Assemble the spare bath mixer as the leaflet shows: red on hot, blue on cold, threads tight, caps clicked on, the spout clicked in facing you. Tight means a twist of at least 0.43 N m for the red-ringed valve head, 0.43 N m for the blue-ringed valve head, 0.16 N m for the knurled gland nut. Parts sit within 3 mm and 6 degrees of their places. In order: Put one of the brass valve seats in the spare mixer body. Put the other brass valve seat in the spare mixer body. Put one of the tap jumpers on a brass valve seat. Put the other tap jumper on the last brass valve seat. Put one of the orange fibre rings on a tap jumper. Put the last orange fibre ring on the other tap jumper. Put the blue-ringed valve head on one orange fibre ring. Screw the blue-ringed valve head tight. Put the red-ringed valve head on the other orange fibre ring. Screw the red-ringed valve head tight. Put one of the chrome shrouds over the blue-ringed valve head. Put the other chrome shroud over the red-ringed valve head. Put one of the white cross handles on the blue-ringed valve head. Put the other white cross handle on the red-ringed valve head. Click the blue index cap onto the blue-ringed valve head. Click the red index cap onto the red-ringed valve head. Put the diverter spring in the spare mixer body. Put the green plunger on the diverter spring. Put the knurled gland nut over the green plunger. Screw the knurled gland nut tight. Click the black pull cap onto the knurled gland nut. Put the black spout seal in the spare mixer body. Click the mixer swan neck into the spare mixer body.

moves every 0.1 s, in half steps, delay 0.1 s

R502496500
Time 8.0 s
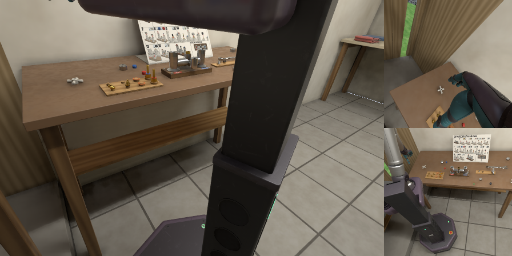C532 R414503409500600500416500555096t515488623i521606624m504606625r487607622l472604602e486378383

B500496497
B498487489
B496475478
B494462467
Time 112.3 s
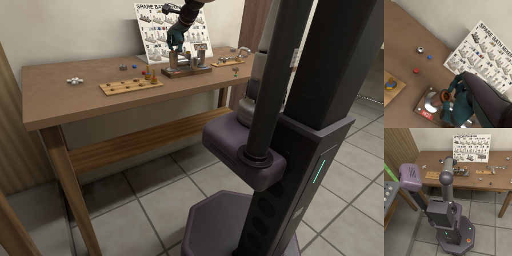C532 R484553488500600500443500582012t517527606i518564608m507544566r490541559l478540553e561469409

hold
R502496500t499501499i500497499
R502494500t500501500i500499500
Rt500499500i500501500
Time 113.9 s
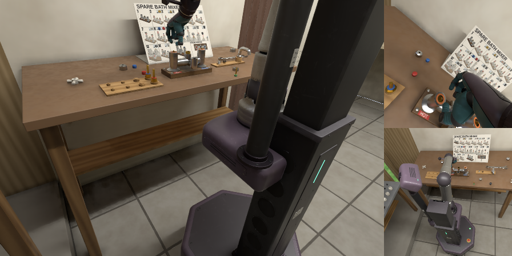C532 R484545488500600500443500582020t517522607i517572608m507543574r490541565l479539559e560468405

Rr500499501
hold
Rt500498504i499503506
Rt501489513i498514515
Rt502477517i498526516
Rt498470512i500528509
Rt498477504
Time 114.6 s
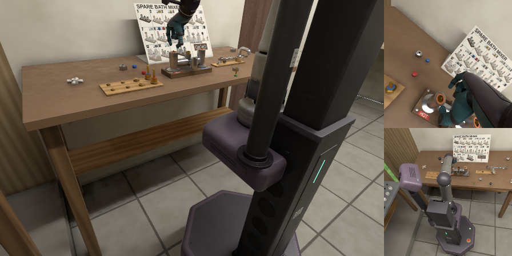C532 R484545488500600500443500582038t518512619i514587623m507543574r490540566l479539559e560468405

Rt497488499i501507499
Rt499495499
Ri500501500
hold
R500492498t500505501i500495501
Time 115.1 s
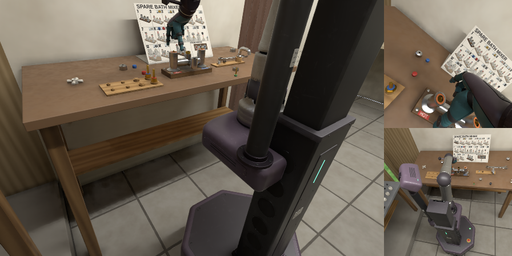C532 R484545488500600500443500582071t515488623i515606624m507543574r490540566l479539559e560468405

R494484491500496500500t500512501i500488501
R483476481500488500500t500514501i500488501
R457474459500474500500t500512500i500491499
R434482435500460500500t500511500i500490500
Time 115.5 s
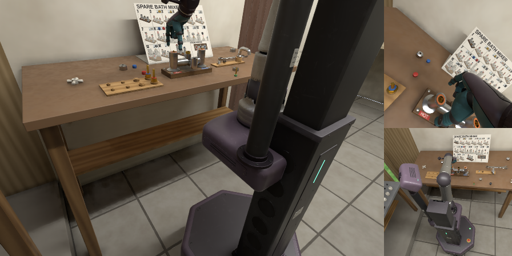C532 R483544487500600500442500581054t515499624i515593626m507543574r490540566l479539559e560468404

R408500413500448500500t500513500i500488500
R395520401500440500500t500514500i500487500e513506563
R400540406500442502500t500512500i500489500
R418554421500450502500t500508500i500495500
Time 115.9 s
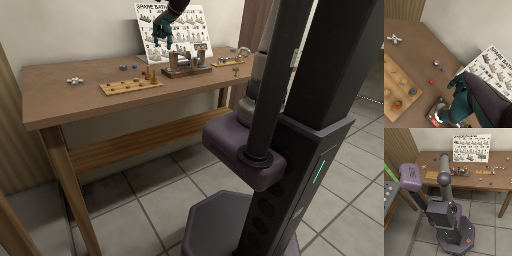C532 R470544476501600500424500564033t515513624i515580626m507543574r490540566l479539559e560469407

R444556445500466502500t500501500i500495500
R468550466500480500500t500502500
R486532483t500501500i500496500
Rt500505499i500494499m500500497r500500498l500500498
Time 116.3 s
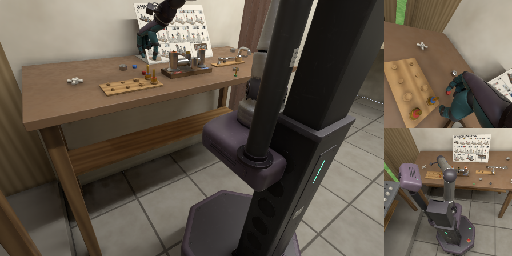C532 R459553465500600501411500546023t515520624i515573626m507543574r490540566l479539559e560471419

Rt500502500i500498500m499500500r500500501l500499500
Rt499500500i500502500r500500501l500500501
Rt500499500m500500502
hold
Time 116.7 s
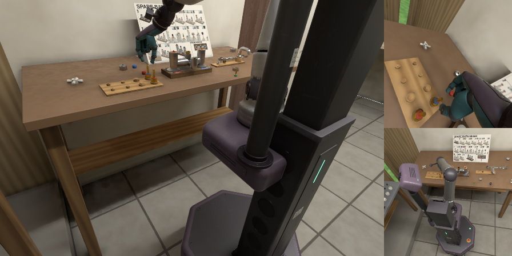C532 R458555464500600501410500545019t515523624i516570625m506543573r490540566l479539559e560471421

hold
hold
R502498500
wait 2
R502496500
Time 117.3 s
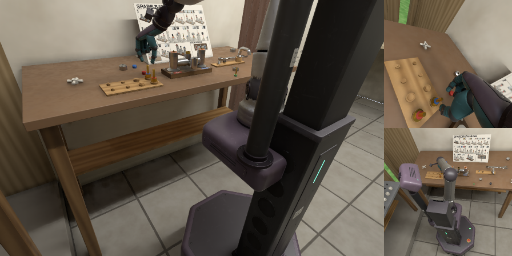C532 R458555464500600501410500545020t515522624i516572625m506543574r490540566l479539560e560471421

hold
hold
R502490500
R502482500
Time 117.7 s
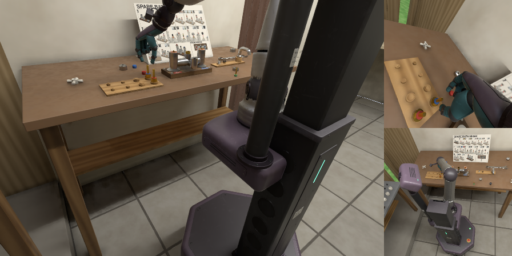C532 R458555464500600501411500545020t515522624i516572625m506543574r490540566l479539560e560471421

R502474500
R502474500
hold
R502488500
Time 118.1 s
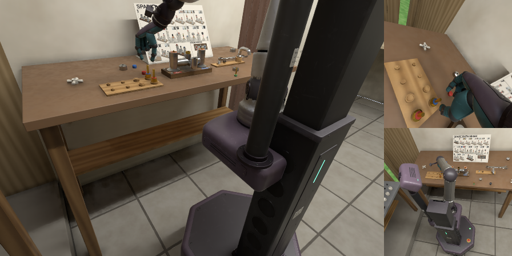C532 R458553465500600501410500545020t515522624i516572625m506543574r490540566l479539560e560471420

R504492499
hold
hold
hold
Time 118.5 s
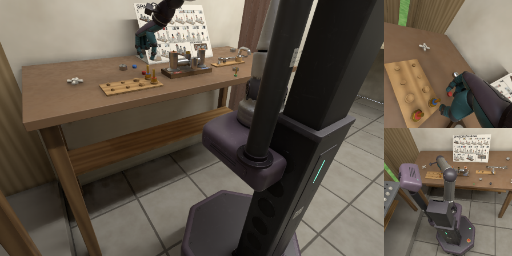C532 R458552464500600501411500545020t515522624i516572625m506543574r490540566l479539560e560471420

hold
hold
R502494500
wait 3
R502496500
R501500498
R501504498498498499500e492500500
R501508498497498497500e486498495
R501510498e481498490
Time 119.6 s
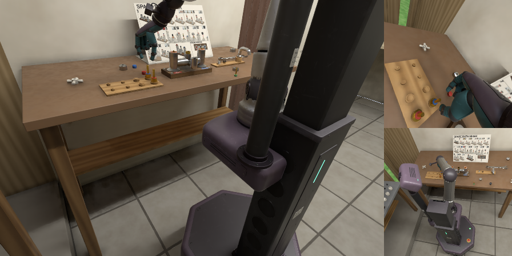C532 R458552464501600500410500544020t515522624i516572625m506543574r490540566l479539560e560471420

R501512498497500495500e478498487
R503512497e476496483
R503512497499500494500e473496480
R503508497e474496475
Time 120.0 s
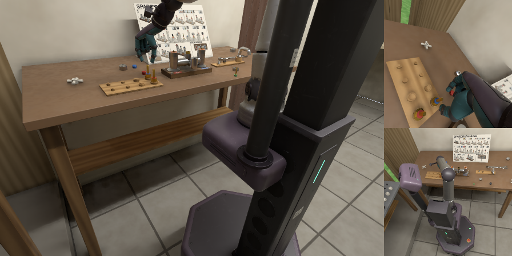C532 R458555464503600498410503544020t515522624i516572625m506543574r490540566l479539560e556470418

R501502498e475496471
R502498500e479496470
R502494500e481496470
R502488501502500501500e485496471
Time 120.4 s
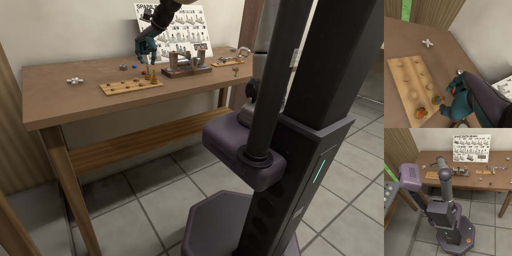C532 R458556464505600498410505544020t515522624i516572625m506543574r490540566l479539560e553470414

R502484501503500503500e489496472
R502480501e494498473
R502478501501500506500e496498474
R502478501e499498478
